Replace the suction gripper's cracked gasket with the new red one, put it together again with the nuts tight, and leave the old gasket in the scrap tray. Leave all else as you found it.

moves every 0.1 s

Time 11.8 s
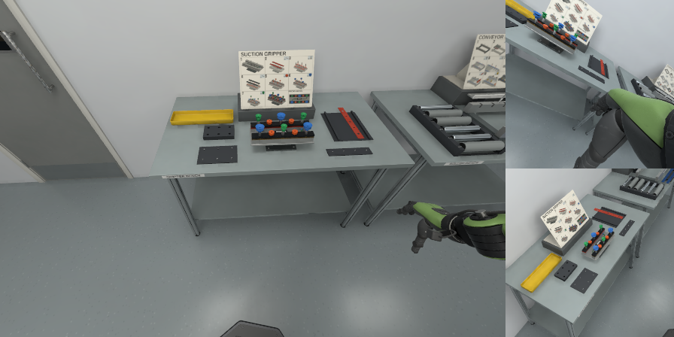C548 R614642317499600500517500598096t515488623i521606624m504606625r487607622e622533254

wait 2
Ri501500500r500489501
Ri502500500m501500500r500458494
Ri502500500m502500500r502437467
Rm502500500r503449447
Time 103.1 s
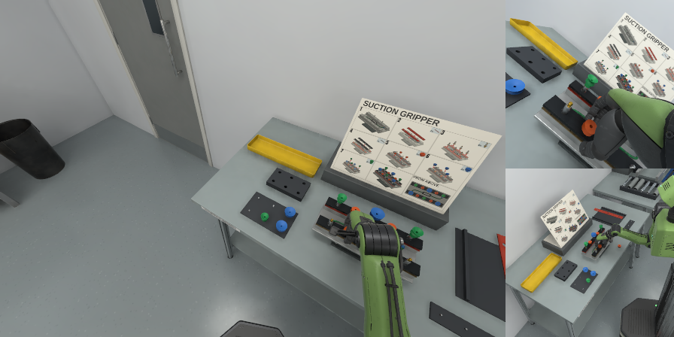C548 R575658321500600501543499590035t514525624i524573626m505577627r490540566e562636229

R484501524499493500500i500488498
R501500521500500500500i500497499m500492498
R518500514500506500500i500501500m500498499
R528501502500510500500
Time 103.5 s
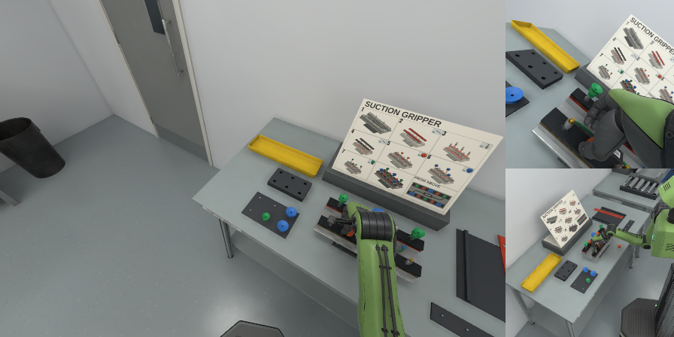C548 R578658328500600500545500589032t518521625i524568625m506568625r490540566e562636237

R527501491500512500500m500501501
R520501480500510500500t494505500
R512501473500506499500t487508499
R499501477500500500500t489512499
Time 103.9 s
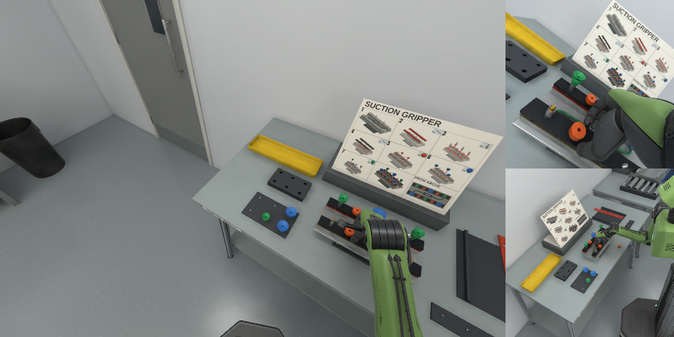C548 R584658321500600500555500583031t516523624i524569625m506569626r490540566e569635231

R483501485500494500500t496505499
R471500499500489500500t500501500
R469499510500487500500t502498500
R476500519499489500500i500488499
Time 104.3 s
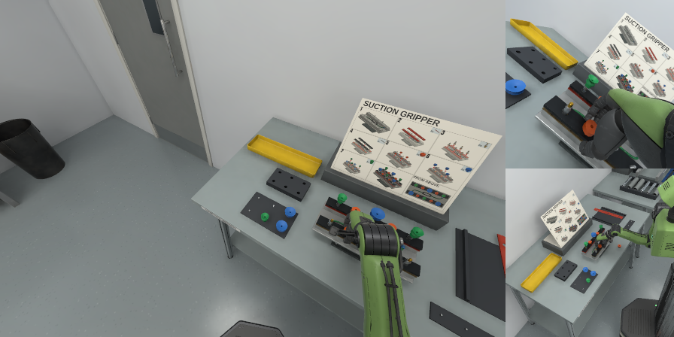C548 R575658321500600501543499590035t515525624i524573626m505577627r490540566e562636229

R486501523499493500500i499489499m501492498
R502500522500500500500i500497500m501491497
R518500515500506500500i500501500m500498499
R527501502500510500500
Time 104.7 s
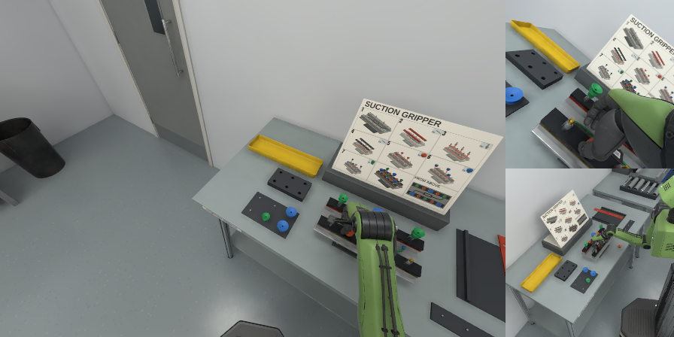C548 R578658329500600500545500589031t519522625i523568625m506568625r490540566e562636237

R527501490500512500500
R520501479500510500500t494504500
R513501474500506499500t489507499
R499501477500500500500t491511499
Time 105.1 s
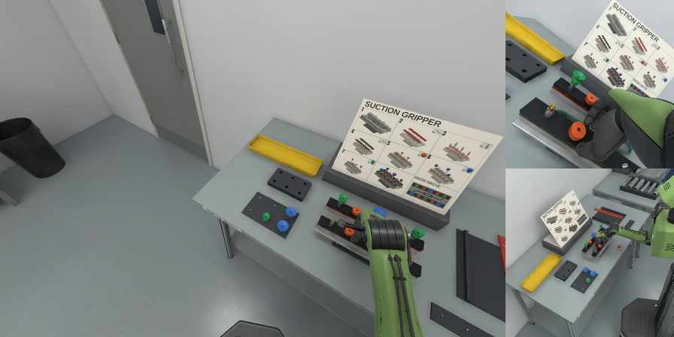C548 R584658321500600500555500583031t517523624i523569625m506569625r490540566e569635231

R483501485500494500500t496504499
R471500499500489500500t498501500
R469499511500487500500t500499500
R476500520500489500500i501488499
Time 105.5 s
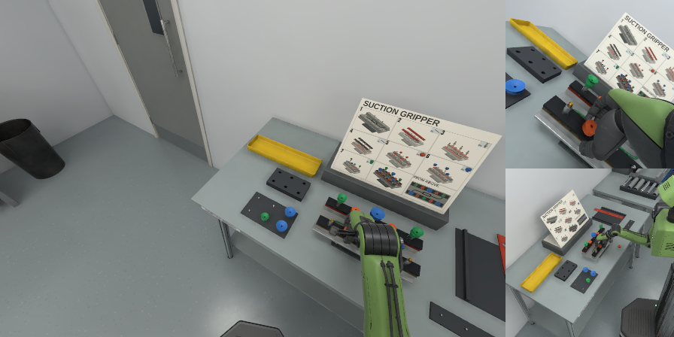C548 R575658321500600501543499590035t515525624i524573626m505577626r490540566e562636229

R485501523499493500500i500489499
R502500521500500500500i500497500m501492499
R517500515500506500500i500501500m500498500
R528501502500510500500
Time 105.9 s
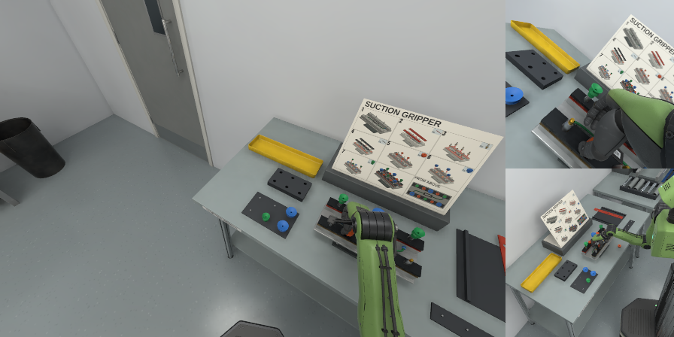C548 R578658329500600500545500589031t518522625i523568625m506568625r490540566e562636237

R527500490500512500500m500501500
R520500479500510500500t494505500m500501500
R512501474500506499500t489508500
R499501477500500500500t491511499
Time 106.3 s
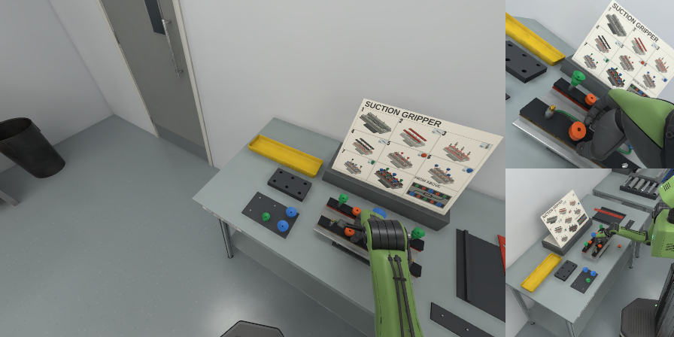C548 R584658321500600500556500583030t517524625i523569625m506569625r490540566e569635231

R483501485500494500500t496504499
R471500499500489500500t498500499
R469500511500487500500t500498500
R476501520499489500500i501488499
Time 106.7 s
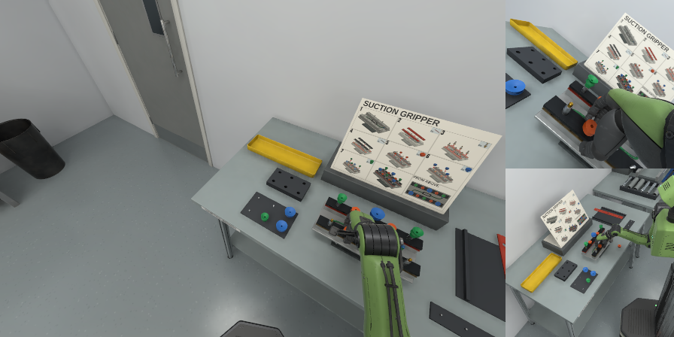C548 R575658321500600501543499590035t514525624i524573626m505577627r490540566e562636229

R485501523499493500500i500488498
R502500521500500500500i500497499m501492498
R518500515500506500500i500501500m500498499
R528501502500510500500
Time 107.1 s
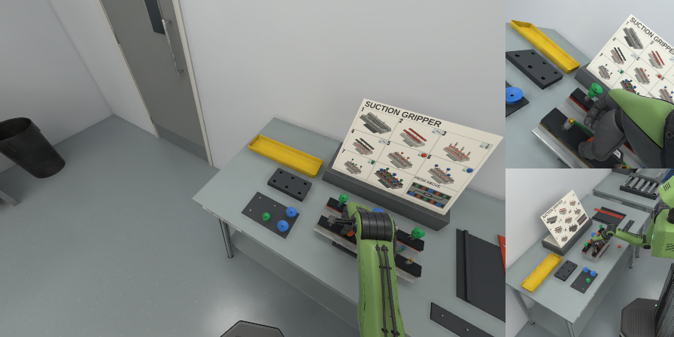C548 R578658329500600500545500589032t518521625i524568625m506568625r490540566e562636237

R527500490500512500500m500501501
R520500480500510500500t494506499
R512501474500506499500
R498501477500500500500t492512499
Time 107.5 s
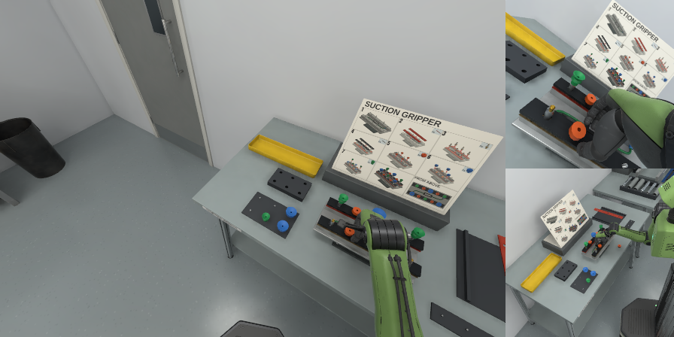C548 R584658321500600500556500583030t516524624i523569625m506569626r490540566e569635231

R483501485500494500500t496504499
R472500499500489500500t499500500
R469500511500487500500
R476500520499489500500i501488499
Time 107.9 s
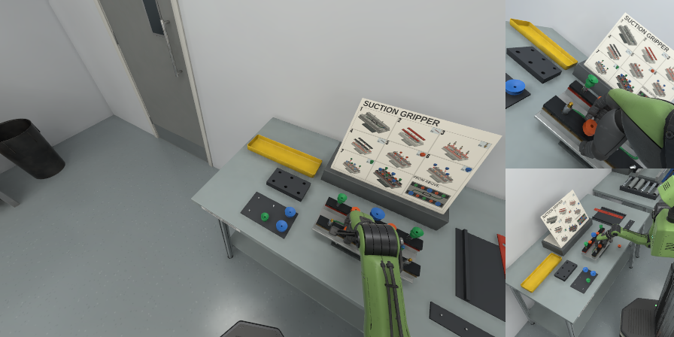C548 R575658321500600501543499590035t514525624i524573626m505577627r490540566e562636229

R485501521499493500500i500488499m501493498
R503499510500501500500i500497500m501492498
R518498496500508500500i500501500m500498499
R518499492500508500500
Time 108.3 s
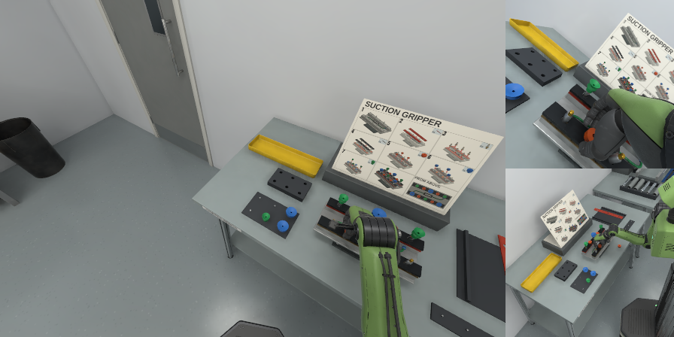C548 R578658324500600500546500589028t515525624i524568625m506568625r490540566e563636233

R508500496m500501500
hold
hold
hold
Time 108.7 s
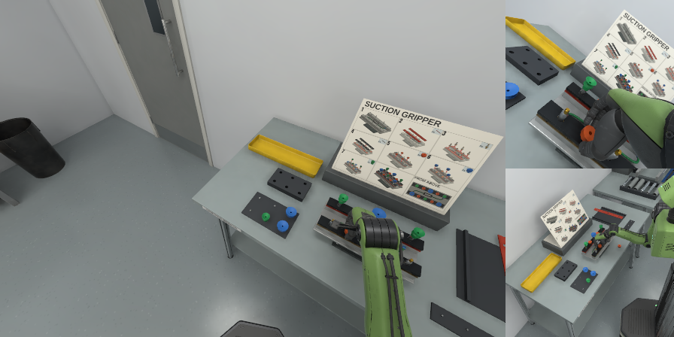C548 R579658323500600500548500588029t515525624i524569625m506569625r490540566e565636233

hold
R502500499
hold
hold
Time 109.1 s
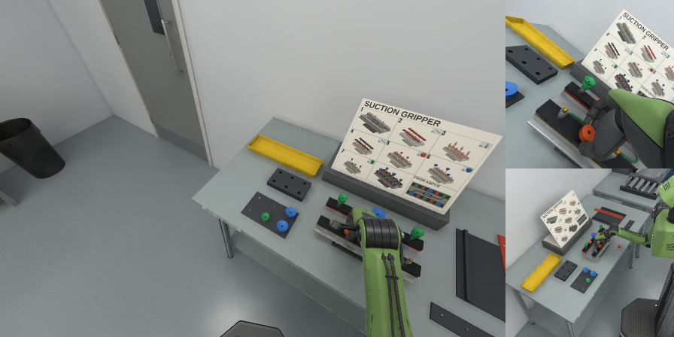C548 R579658323500600500548500588029t515525624i524569625m506569625r490540566e565636233

hold
hold
R489500506500495500500
R481500513500491500500
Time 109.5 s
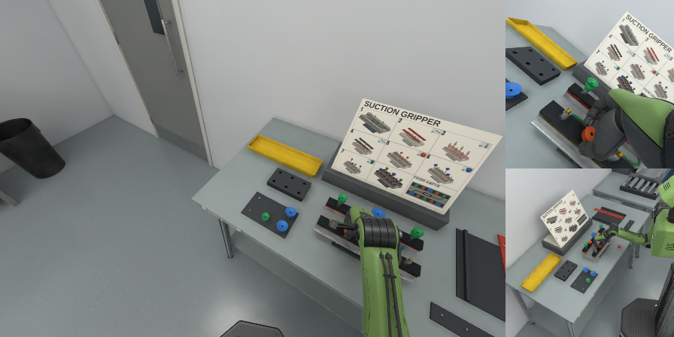C548 R576658325500600500544500590029t515525624i524569625m506569625r490540566e563636233

R492500516500496500500
R511500512500504500500
R525500501500510500500
R528500489500512500500
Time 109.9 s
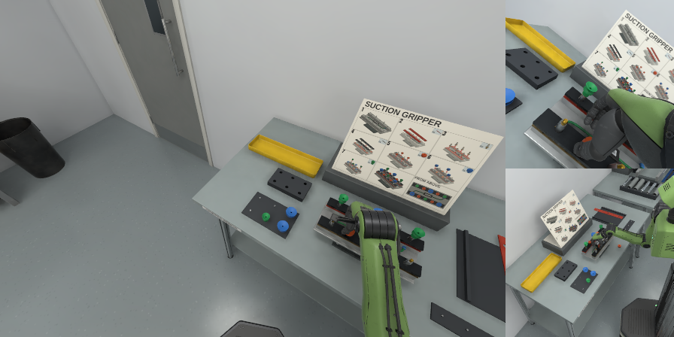C548 R581658328500600500549500587035t526519625i524569625m506569625r490540566e565635237

R522501480500510500500t494505499
R512501475500506499500t488509499
R497501478500500500500t492512498
R482501485500494500500t497504499
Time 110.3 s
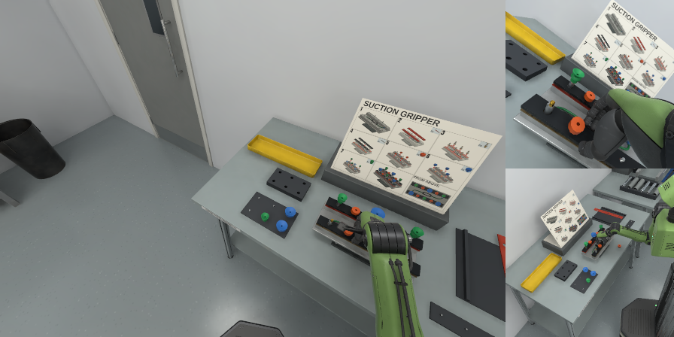C548 R582658319500600500554500584028t515526624i524569625m506569625r490540566e568635230

R472500498500489500500t499500500
R470500510500487500500
R477500519499489500500t501498501i501489499
R486501523499493500500i500489499m501493499
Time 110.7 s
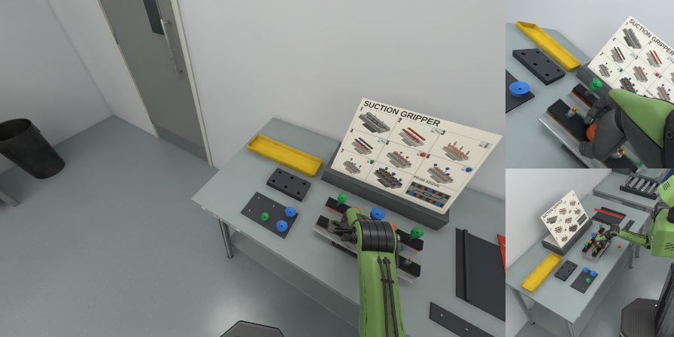C548 R574658323500600500541500591032t515524624i524570625m506573626r490540566e561637231

R502500521500500500500i500497500m501492499
R517500515500506500500i500501500m500498500
R527500502500510500500i500502500
R528500490500512500500m500501500
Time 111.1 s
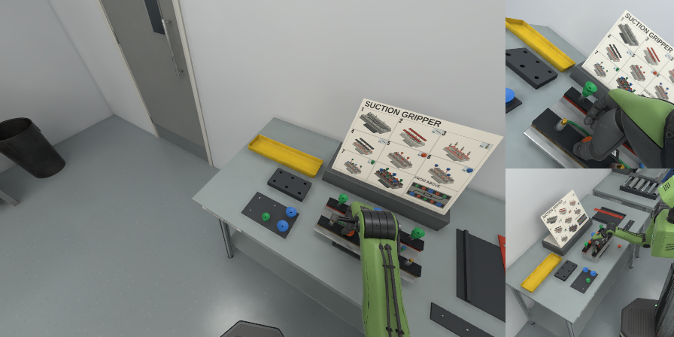C548 R581658328500600500549500587036t526518625i524569625m506568625r490540566e564635237

R521501480500510500500t494506499
R512502474500506499500t489509499
R498501477501500500500t491513498
R483500485500494500500t496504499
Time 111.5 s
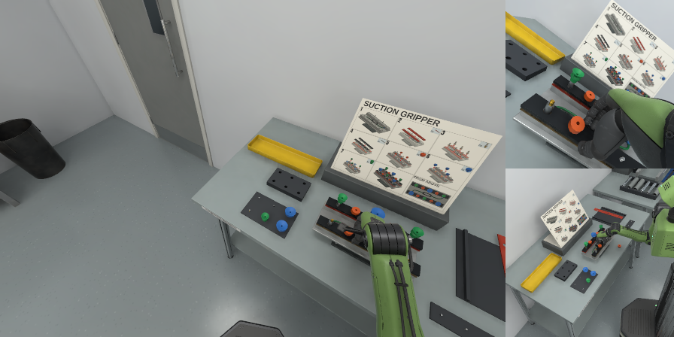C548 R582658319500600501554499584028t515526624i524569625m506569625r490540566e568635229

R471499499500489500500t498500500
R469500511499487500500
R476501520499489500500i500489499
R485501523499493500500t501499500i499488498
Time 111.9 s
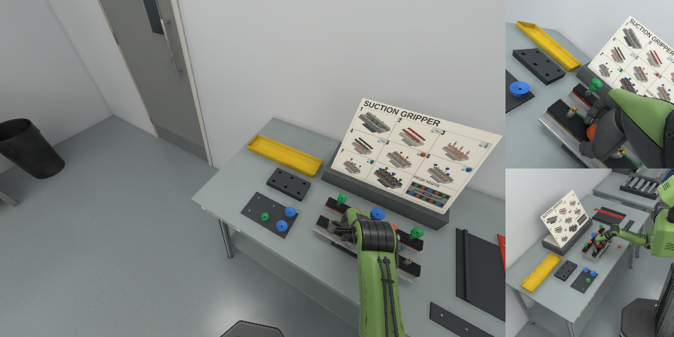C548 R574658323500600500541500591031t514525624i524570625m506572626r490540566e561637231

R502500521500500500500i500497499m501492498
R517500515500506500500i500501500m500498499
R528501502500510500500
R528500490500512500500m500501500
